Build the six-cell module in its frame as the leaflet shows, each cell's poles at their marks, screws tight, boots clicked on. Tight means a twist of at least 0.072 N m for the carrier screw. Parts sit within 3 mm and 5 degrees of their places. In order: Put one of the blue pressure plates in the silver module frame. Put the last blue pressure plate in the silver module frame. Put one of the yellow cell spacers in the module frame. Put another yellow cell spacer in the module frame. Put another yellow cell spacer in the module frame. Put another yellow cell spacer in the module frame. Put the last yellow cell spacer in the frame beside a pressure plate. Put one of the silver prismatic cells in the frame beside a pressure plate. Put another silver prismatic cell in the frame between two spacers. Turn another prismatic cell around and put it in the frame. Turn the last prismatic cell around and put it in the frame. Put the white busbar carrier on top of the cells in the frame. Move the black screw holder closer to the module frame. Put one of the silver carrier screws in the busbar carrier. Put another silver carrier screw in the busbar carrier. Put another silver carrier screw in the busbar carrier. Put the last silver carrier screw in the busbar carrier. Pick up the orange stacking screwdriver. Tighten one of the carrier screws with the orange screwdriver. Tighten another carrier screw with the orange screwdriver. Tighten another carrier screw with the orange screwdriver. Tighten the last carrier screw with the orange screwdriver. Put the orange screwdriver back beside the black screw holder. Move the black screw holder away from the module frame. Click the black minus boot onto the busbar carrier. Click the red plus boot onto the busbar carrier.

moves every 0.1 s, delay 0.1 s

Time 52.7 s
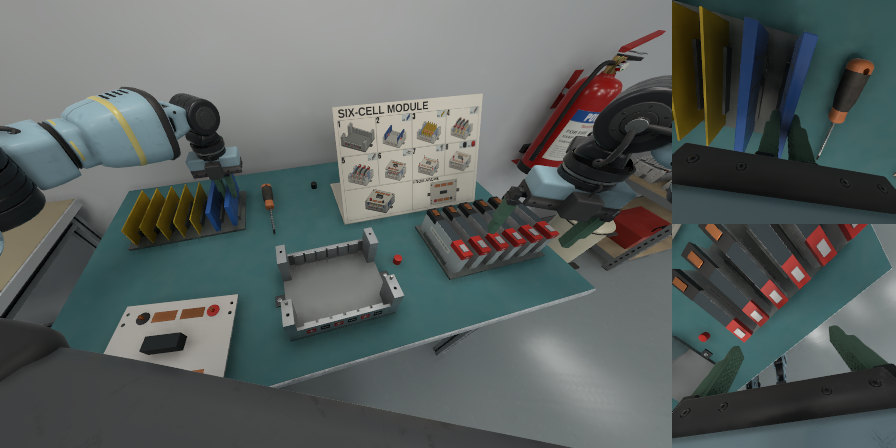C547 R591581317500600500596500474110e634536254 L430599369500600500596500526011e396537299 E509548

L500471500
L501463500
L503459499e503482499
L511465494e503482499
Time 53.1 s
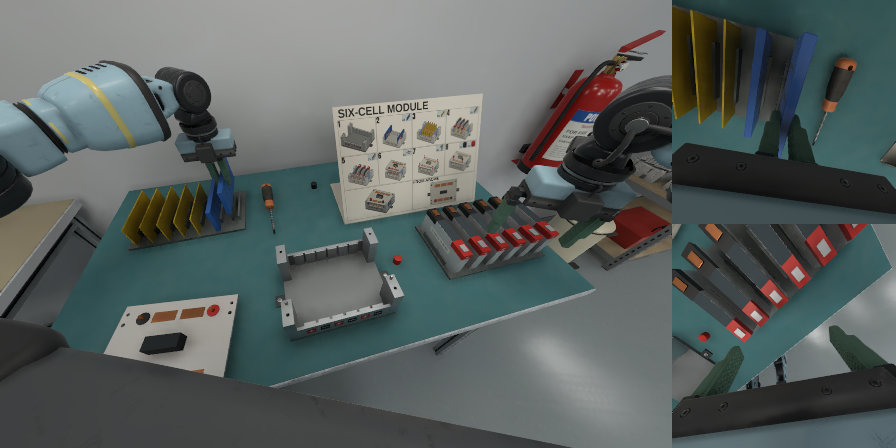C547 R591581317500600500596500474110e634536254 L430584369500600500596500526011e397531299 E509548

L520477487e500487497
L531489479e500493499
L541496473e501494500
L548498470
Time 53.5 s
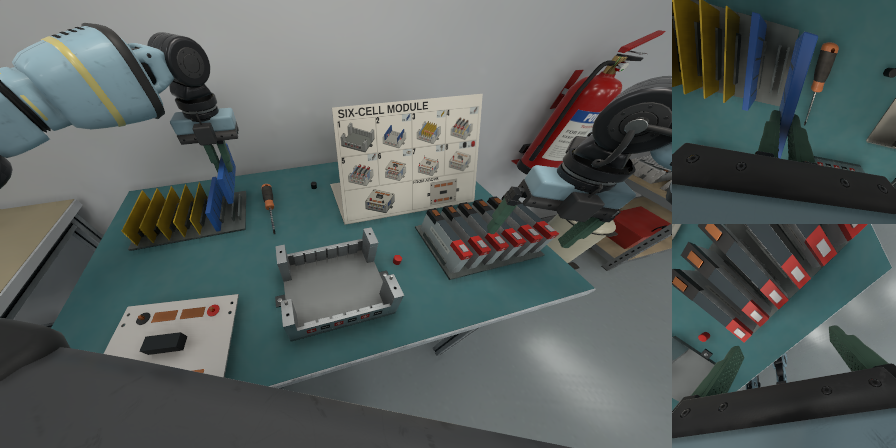C547 R591582317500600500596500474110e634536254 L438576363499600500596501526011e397528298 E509548

L551499467
L552499466
L552500466e517495508
L552500466499501499500e522493509
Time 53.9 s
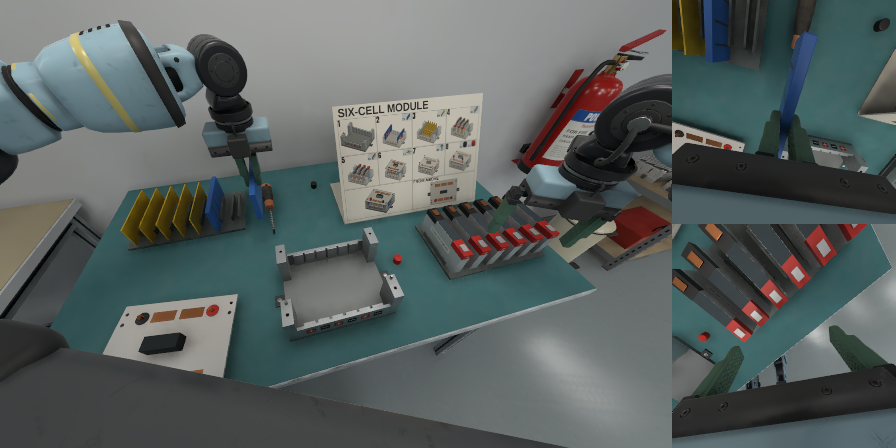C547 R591581317500600500596500474110e634536254 L460575349499600500596501526011e400526300 E509548

L552499466e525493510
L552499466e529494510
L552499466e533494510
L552499466e537493509
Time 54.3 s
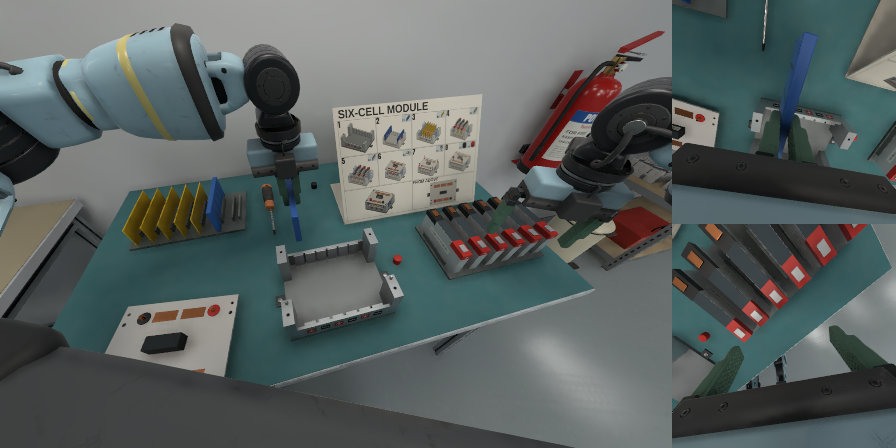C547 R591582317500600500596500474110e634536254 L483576334500600499597500526011e412524305 E509548

Re500498500 L552500466e540493507
L550499468e541494505
L548500469e542495503
L539504474e534497501
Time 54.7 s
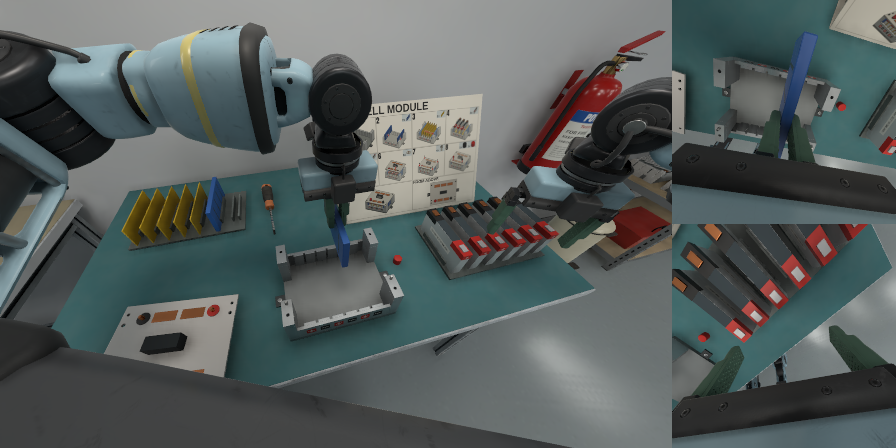C547 R591582317500600500596500474110e634535254 L506576319500600499597501526011e429520308 E509548

L529513481
L516524489
L507528495
L502526498
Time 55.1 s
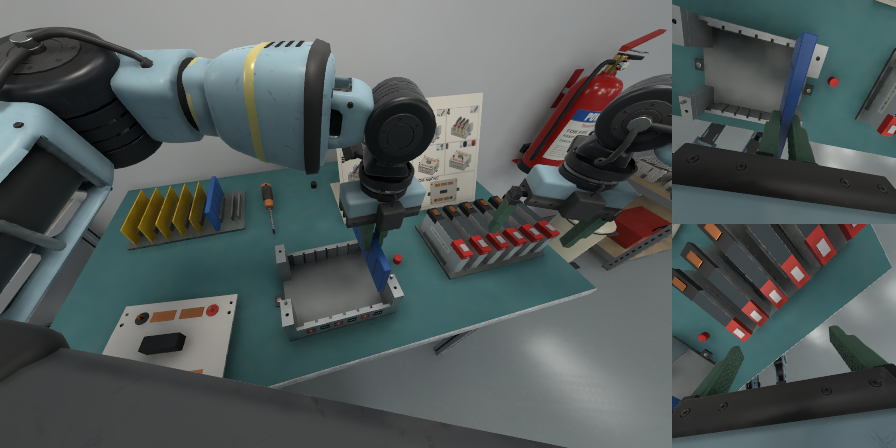C547 R591581317500600500596500474110e634535254 L519581311500600499597500526011e442521309 E509548

L500518500
L500508500
hold
hold
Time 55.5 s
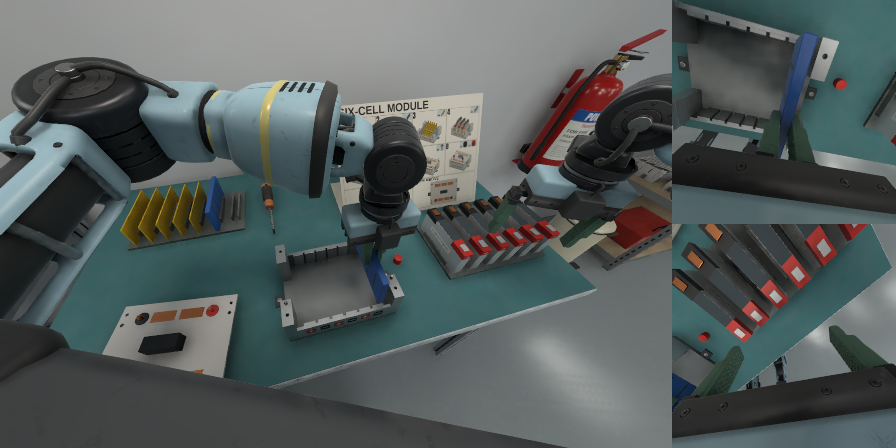C547 R591581317500600500596500474110e634535254 L520589310500600499597500526011e443526310 E509548

L502501501
L504503502
L506504502
L507504502
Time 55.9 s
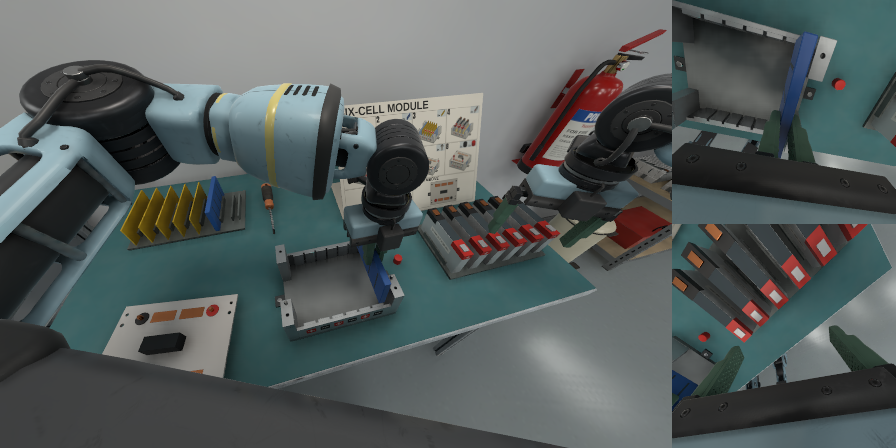C547 R591581317500600500596500474110e634535254 L521590310500600499597500526011e444526310 E509548

L506504502
L503503501
L501504500
L500506500
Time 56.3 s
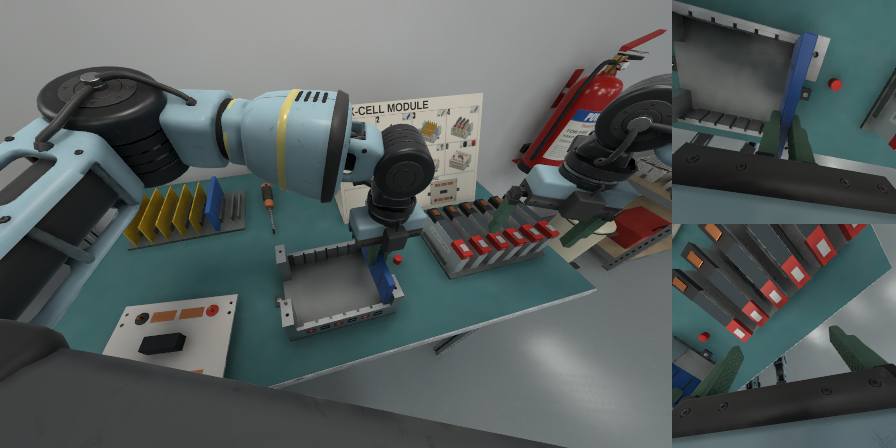C547 R591581317500600500596500474110e634535254 L523592311500600499597500526011e446528310 E509548

L500506500
L500506500
L500502500501500500500
hold
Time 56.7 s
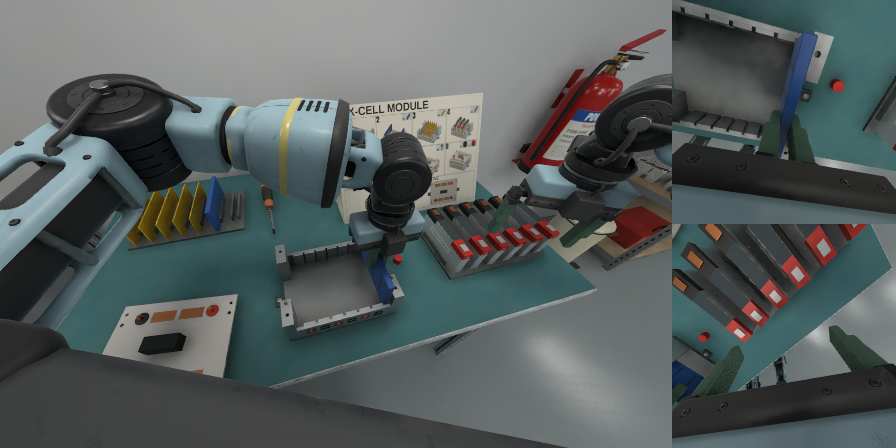C547 R591581317500600500596500474110e634535254 L523595311500600499597500526011e446529310 E509548

hold
hold
L500503500499499500500
L500507500
L500512500e500502500
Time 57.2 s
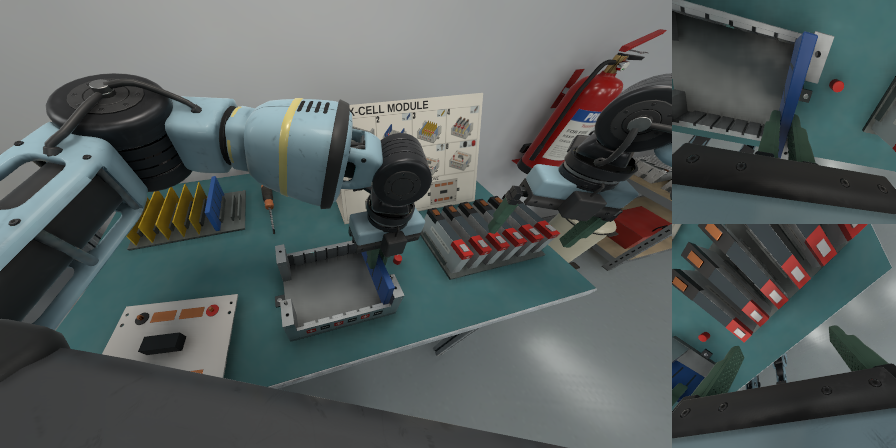C547 R591581317500600500596500474110e634535254 L523595311500600499596500526011e446530310 E509548

L500515499
L500514499
L499511500500500500513
L499505500
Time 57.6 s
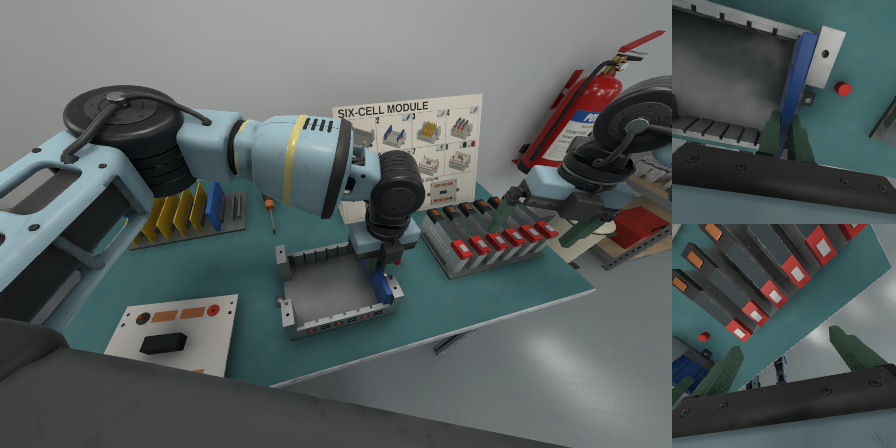C547 R591582317500600500596500474110e634535254 L523602311500600499596500526011e447532311 E509548

hold
hold
L500499500
L500494500
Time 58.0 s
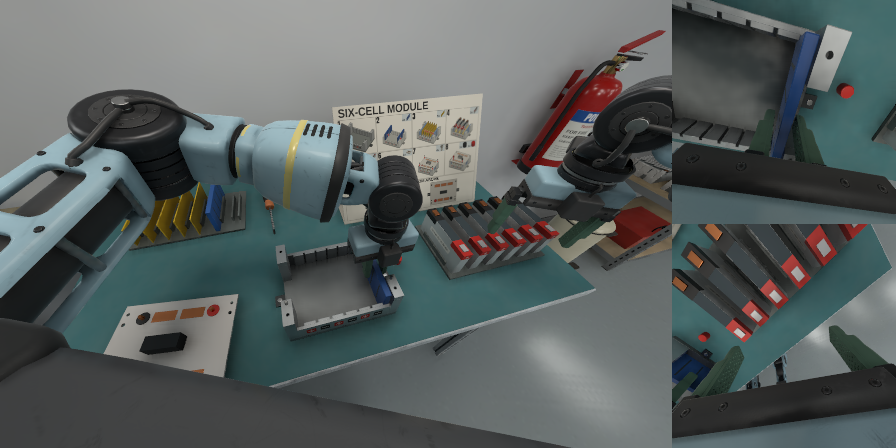C547 R591581317500600500596500474110e634535254 L523603311500600499596500527024e447533311 E509548

L500486501
L498476502
L494469504
L484475508
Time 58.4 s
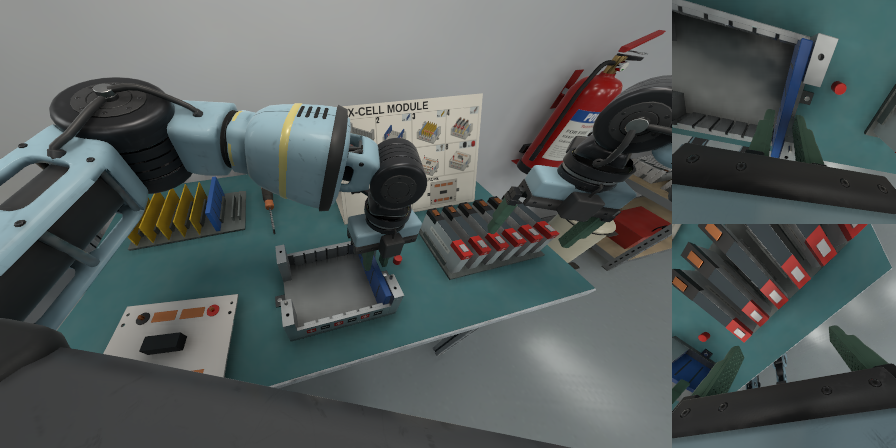C547 R591581317500600500596500474110e634535254 L522595312501600499596500527024e446530310 E509548

L472485514
L460494521e461497499
L451499525500500500514e456499497
L446501527e452500494
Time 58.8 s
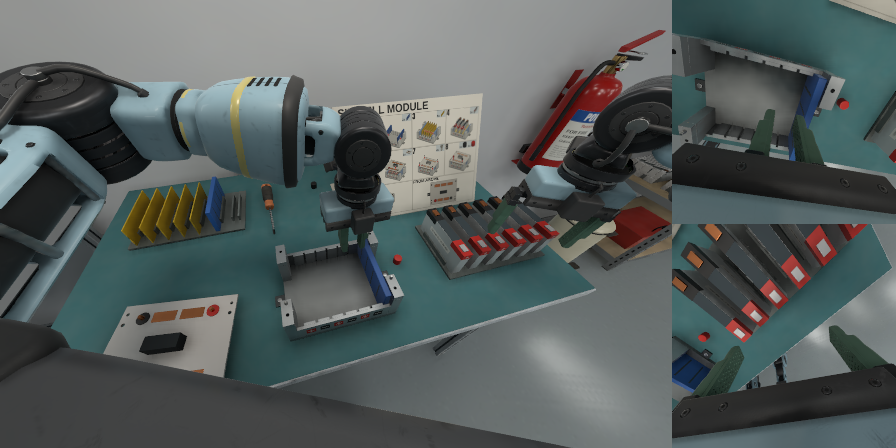C547 R591581317500600500596500474110e634535254 L508589319501600499596500527024e434527310 E509548

L445501528e453501491
L445501528
L445500528
L445502528
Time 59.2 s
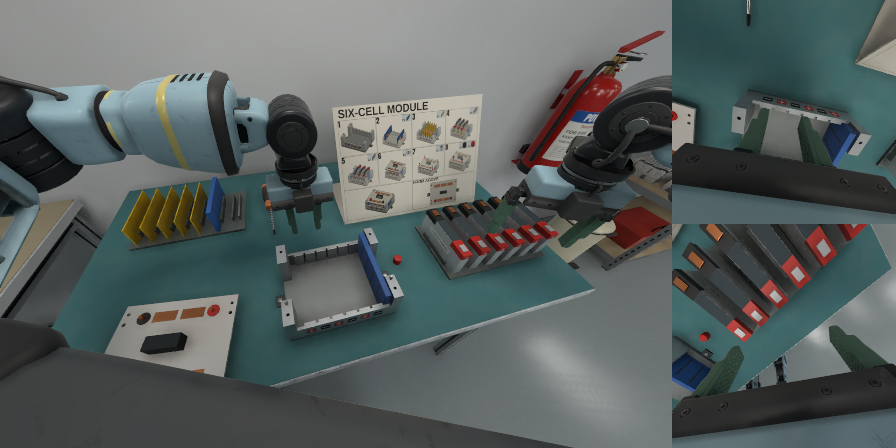C547 R591582317500600500596500474110e634535254 L481590333501600499596499526038e409529305 E509548

L445500529e467504486
L445500529e470502485
L445500528e473503485
L444501529e478504487
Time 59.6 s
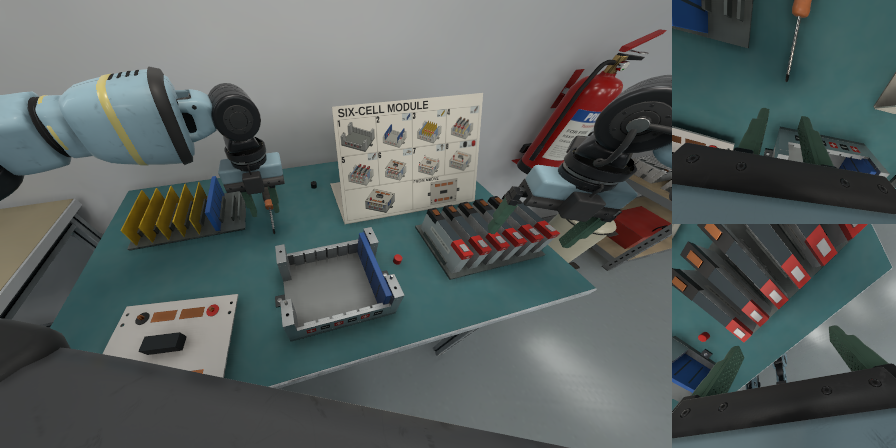C547 R591581317500600500596500474110e634535254 L459589344501600499596499526038e398530299 E509548

L445502529e482506489
L445501529501500501500e486505491
L445500528e490504494
L452499525e494503496
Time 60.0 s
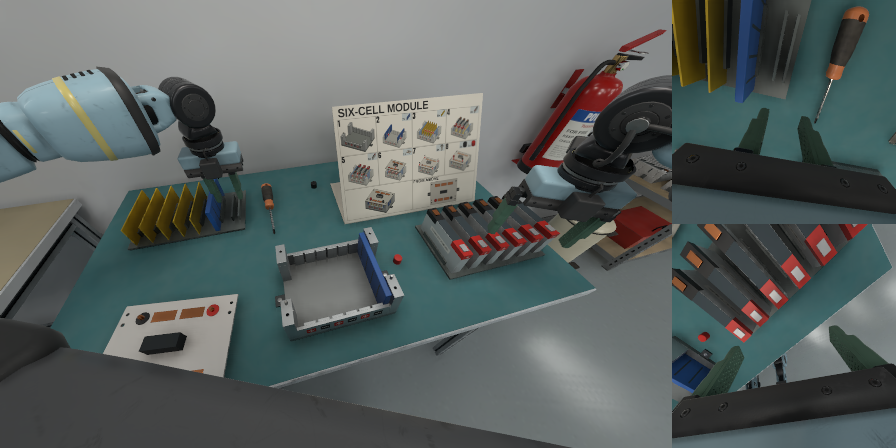C547 R591581317500600500596500474110e634536254 L435590356501600500596499526038e389532294 E509548

L458501521e497503498
L471499516
L482501509
L493500504
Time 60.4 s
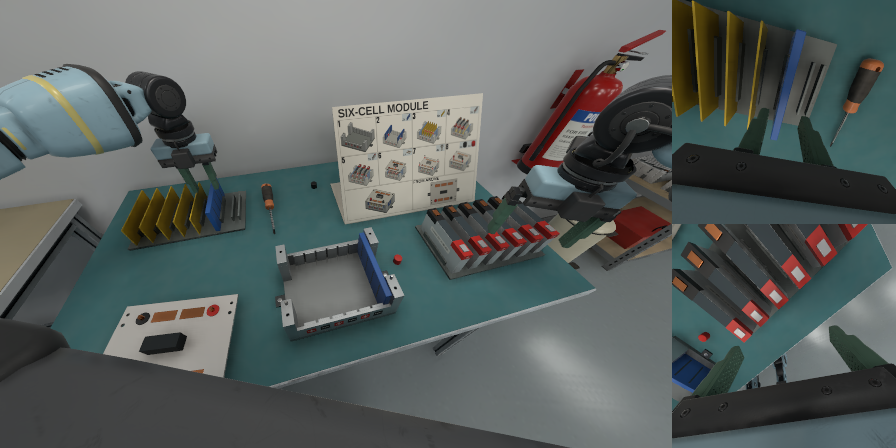C547 R591581317500600500596500474110e634535254 L419590364501600500596499527038e388533293 E509548

hold
hold
hold
hold
L500505501
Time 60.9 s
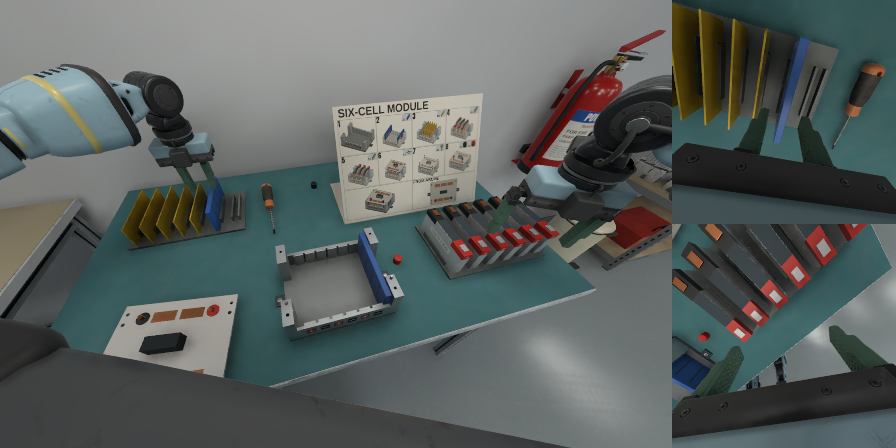C547 R591581317500600500596500474110e634535254 L417590365500600500596500526038e388533293 E509548

L501510501
L501514502500500501500
L502515502
L501517501
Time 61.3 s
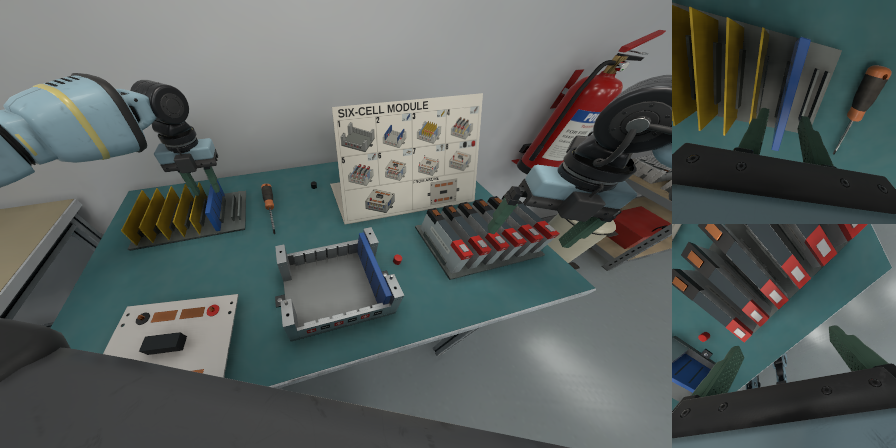C547 R591581317500600500596500474110e634535254 L418594366499600500596500527038e388535294 E509548

L500518500
L500517500
L500513500500500500462
L500506500
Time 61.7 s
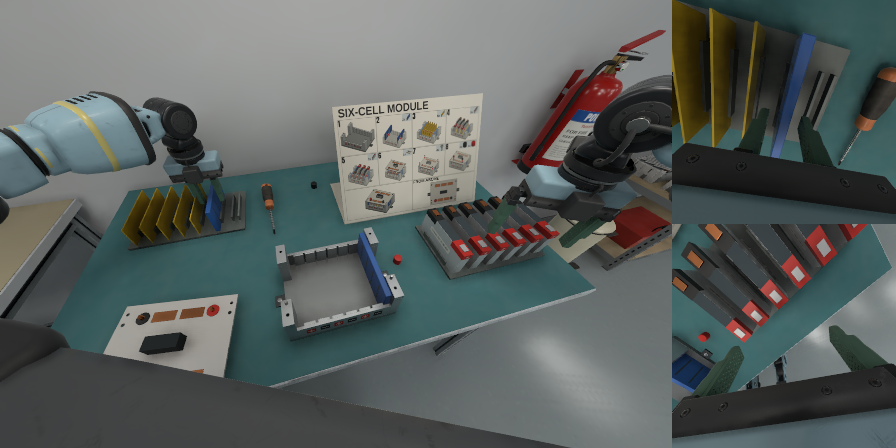C547 R591581317500600500596500474110e634535254 L418602366499600500596501527038e389538295 E509548

hold
hold
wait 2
L500499500
L500495500
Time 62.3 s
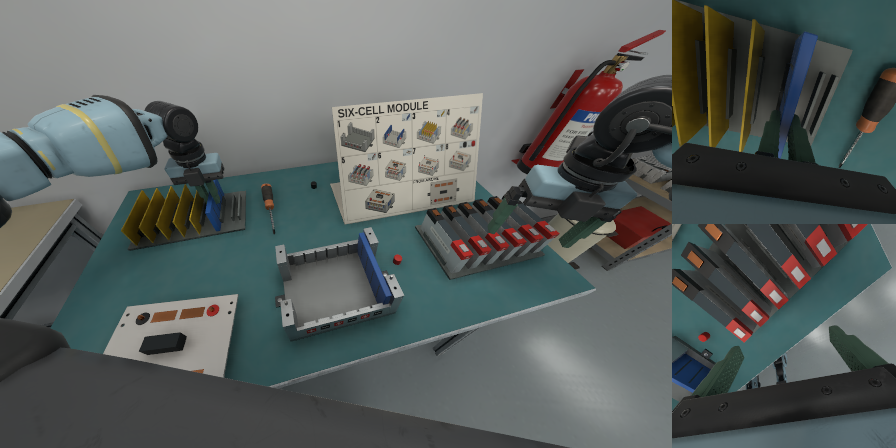C547 R591581317500600500596500474110e634535254 L418603366500600500596500527011e389539295 E509548

L500490500
L500486500
L500483500e500490499
L500477500e501487500
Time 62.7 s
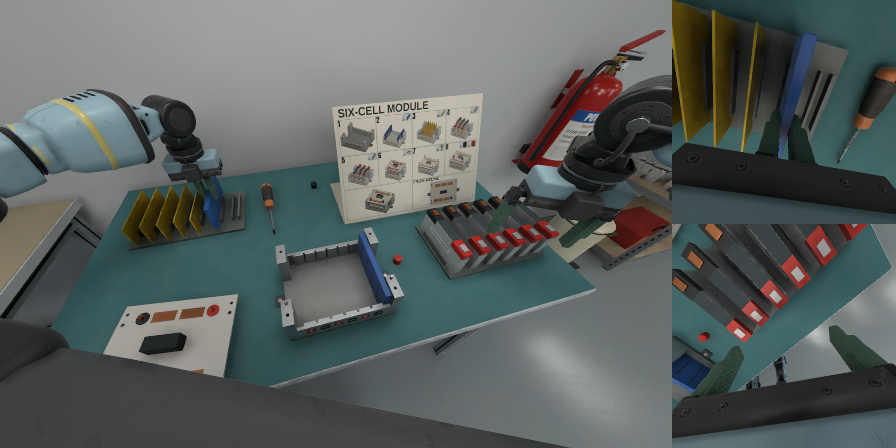C547 R591581317500600500596500474110e634535254 L418599366500600500596500527011e389538295 E509548

L501470500
L501463500
L503459498
L509465492
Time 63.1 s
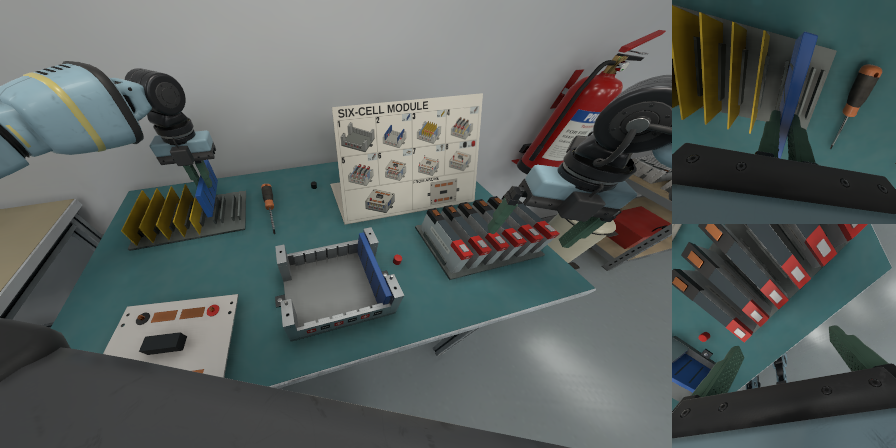C547 R591581317500600500596500474110e634535254 L418587366500600500596500527011e389532294 E509548

L517477484
L527488473e492492493
Re500503500 L537496464e492493490
L542499459e493496493
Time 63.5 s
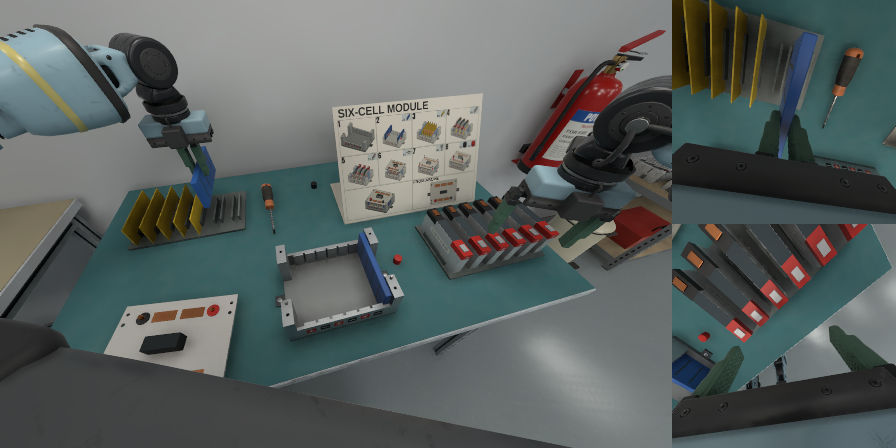C547 R591582317500600500596500474110e634535254 L426576359499600500596501526011e387528292 E509548

L544501457499500499500e497498497
L544499457e502494500
L544500456
L545500455
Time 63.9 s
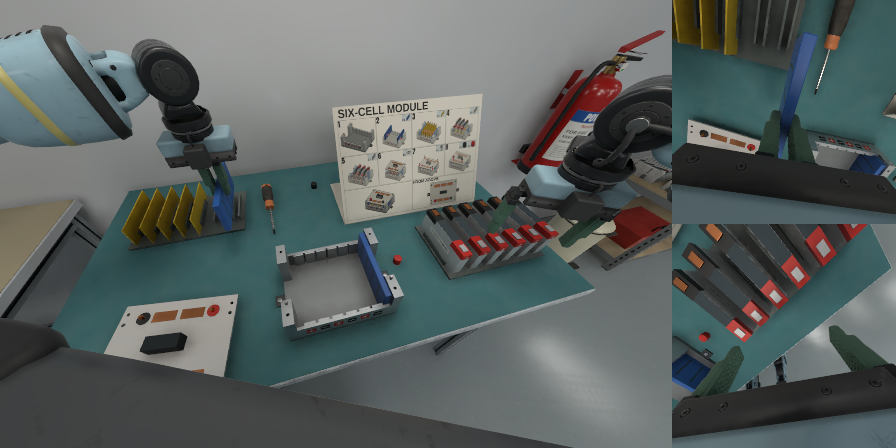C547 R591581317500600500596500474110e634536254 L444576340499600501596500526011e386526290 E509548

L546499456
L546500456e518490511
L545500456e524488513
L544500457e528488514
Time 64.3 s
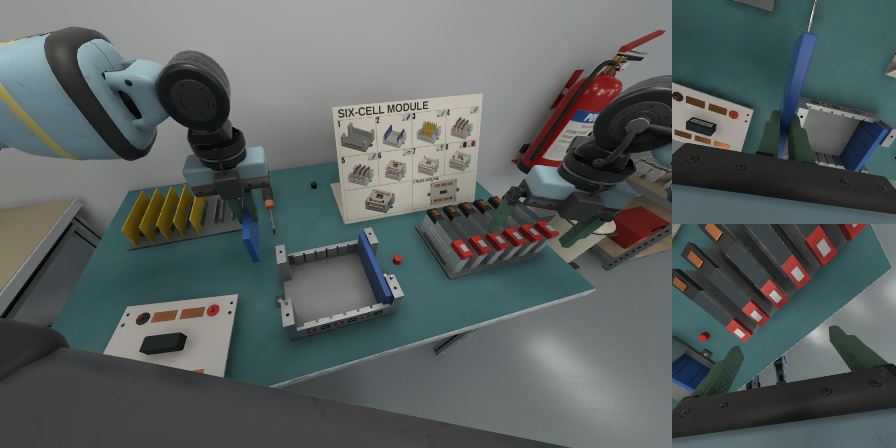C547 R591581317500600500596500474110e634536254 L464576321499600501596500526011e392522294 E509548

L541501460
L533507468
L524515478
L513526487
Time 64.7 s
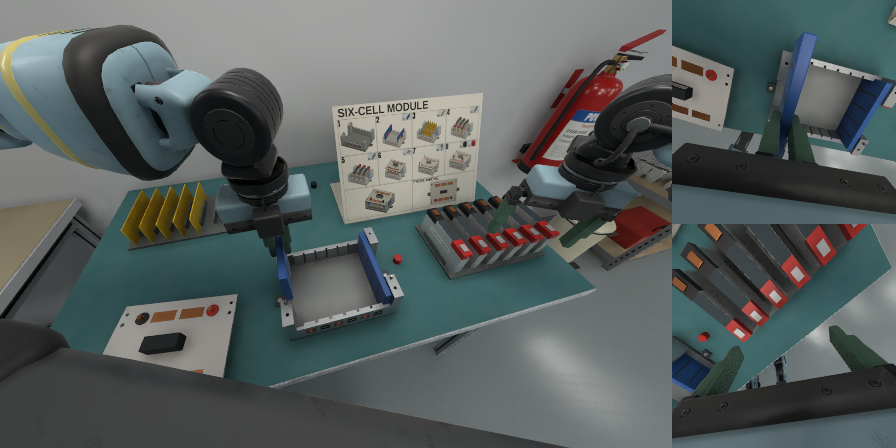C547 R591581317500600500596500474110e634536254 L481577304499600500596501526011e404518300 E509548

L505531494
L501526498
L500517500e501505502
L500508500
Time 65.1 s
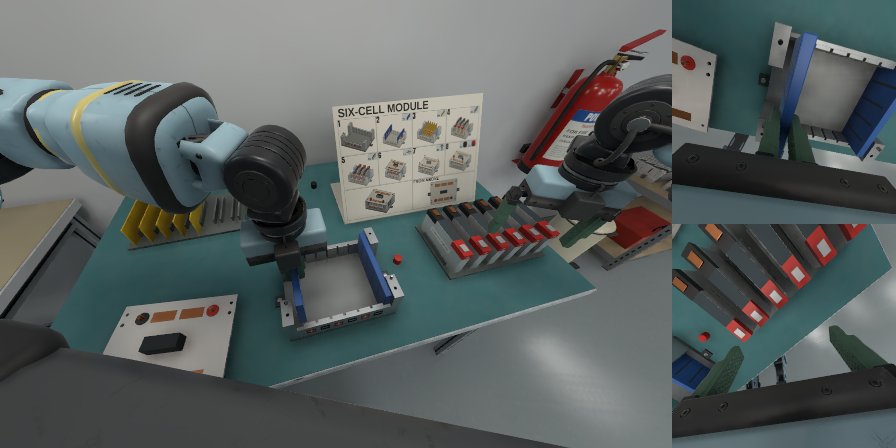C547 R591581317500600500596500474110e634536254 L485589301500600500596500526011e408523303 E509548

L500502500
hold
hold
L498501500
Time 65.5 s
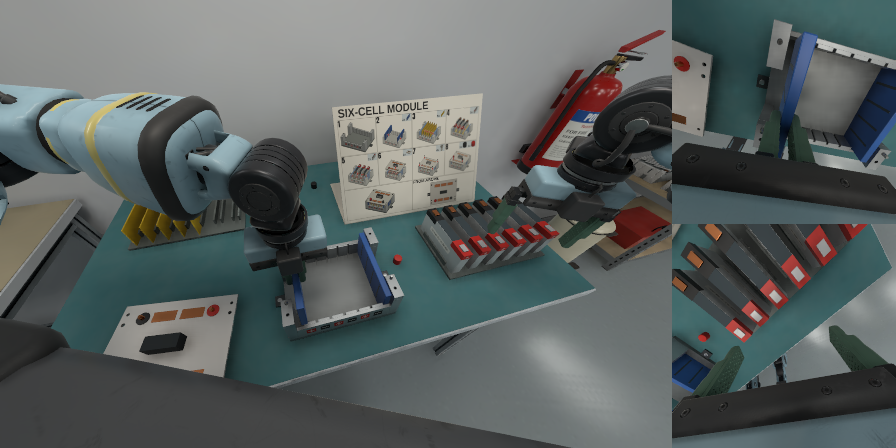C547 R591581317500600500596500474110e634536254 L485591301500600500596500526011e409524303 E509548

L495502500500501499500
L494502500
L495502500
L498504500
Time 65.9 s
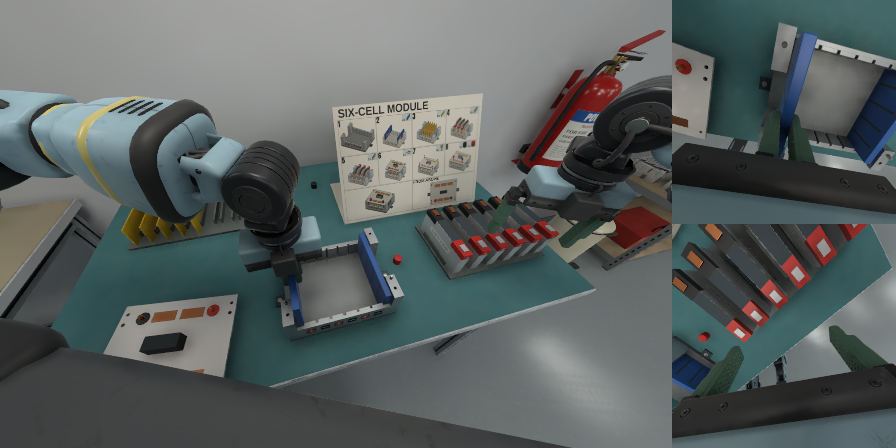C547 R591581317500600500596500474110e634536254 L483592301501600500597499526011e406525303 E509548

L500505500
L500506500
L500505500
L500503500
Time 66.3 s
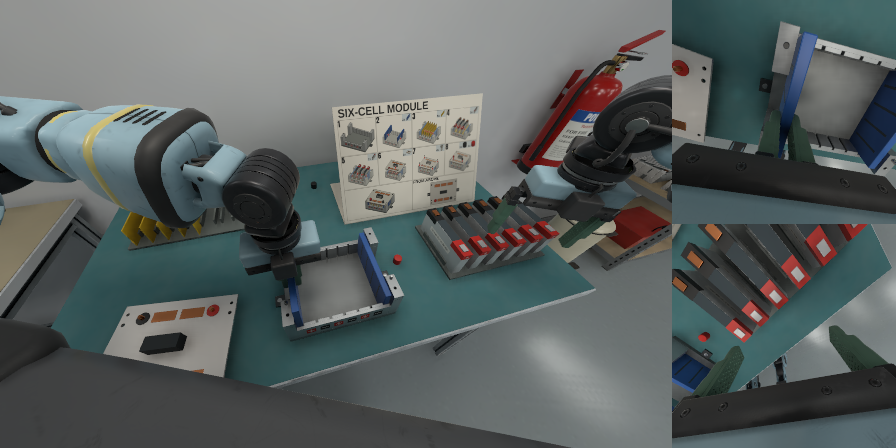C547 R591581317500600500596500474110e634536254 L483595301501600500597499526011e406526303 E509548

hold
hold
hold
L500502500
L500506500
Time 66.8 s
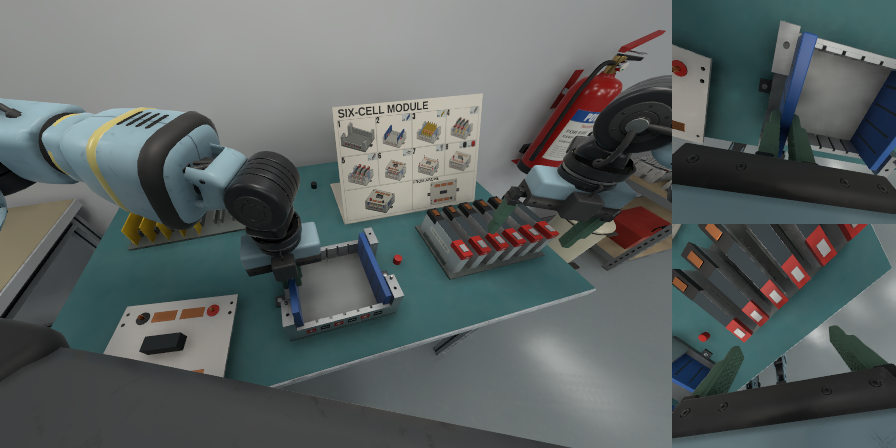C547 R591581317500600500596500474110e634536254 L483595301501600500597499526011e406527303 E509548

L500512500500499501500
L500515500
L500514500500500500500
L500510499500500500513
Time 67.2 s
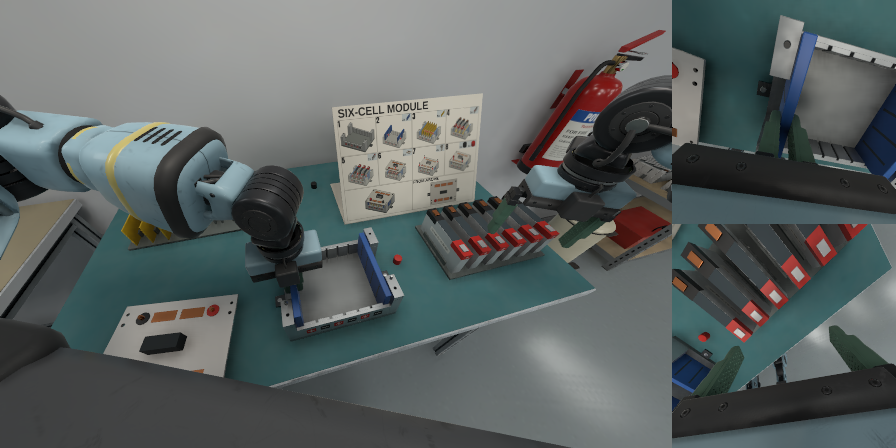C547 R591581317500600500596500474110e634536254 L483601301500600500596500526011e407529304 E509548

L499505499500500500500
hold
L500501500
L500499500
L500493500
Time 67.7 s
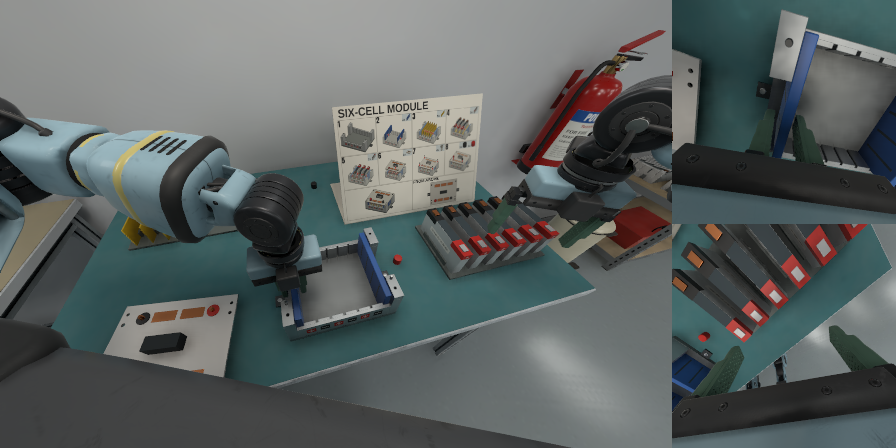C547 R591581317500600500596500474110e634536254 L483603301500600500596500526024e407531304 E509548

L500485501
L498476502
L495470505e491482493
L485476513
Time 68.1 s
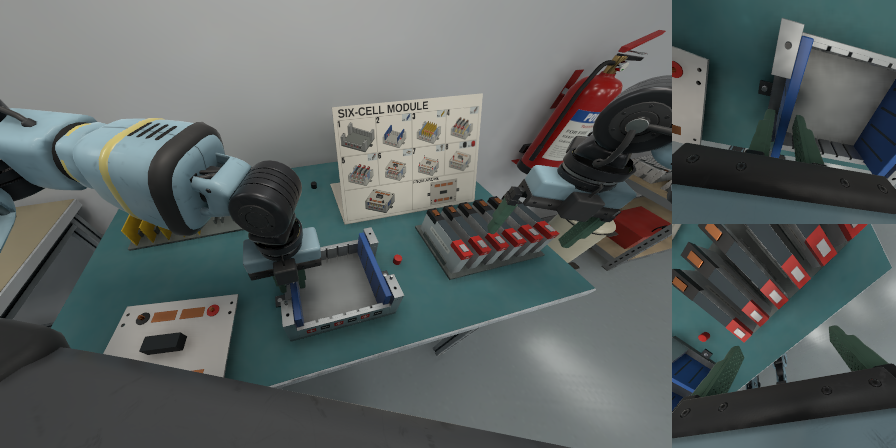C547 R591581317500600500596500474110e634536254 L482596301500600500596500526024e406528303 E509548

L475486522
L464494530
L457498536500500500512
L452501539
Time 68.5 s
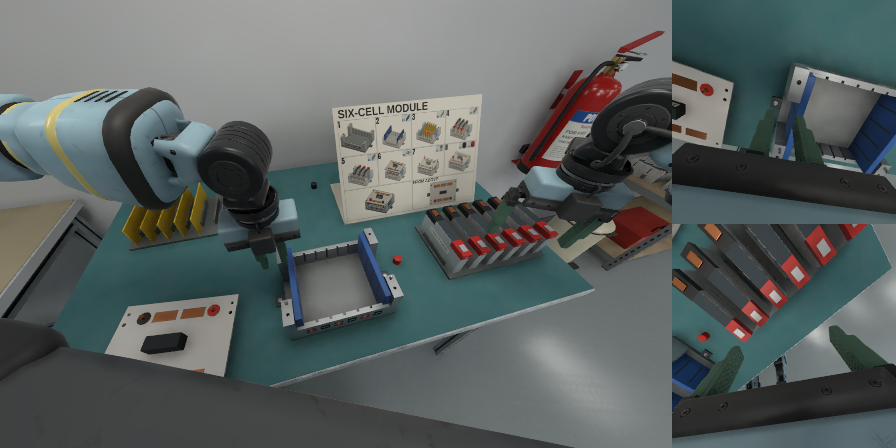C547 R591582317500600500596500474110e634536254 L472589310500600500597500526024e396526298 E509548

L452501540e472507481
L452500541e479504483
L452500541e483504486
L452500540e488504489
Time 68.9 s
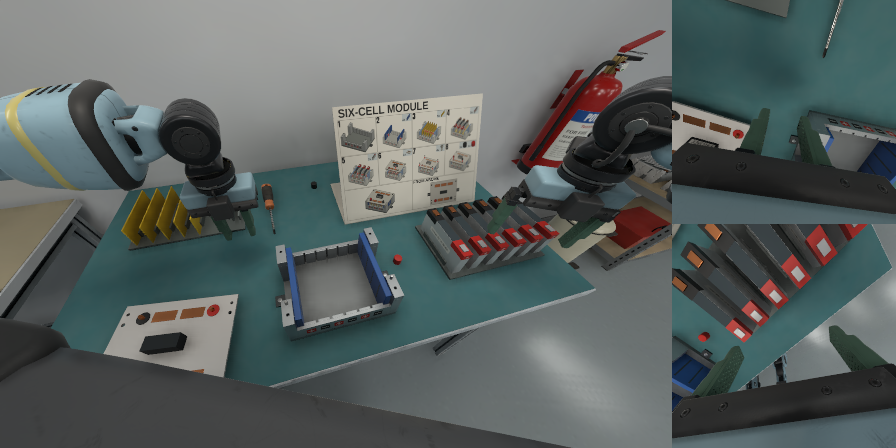C547 R591582317500600500596500474110e634536254 L450589328500600499597500526036e383529289 E509548

L451501540e492505493
L451501541e497504498
L452501541e500504500
L454500540e504503504
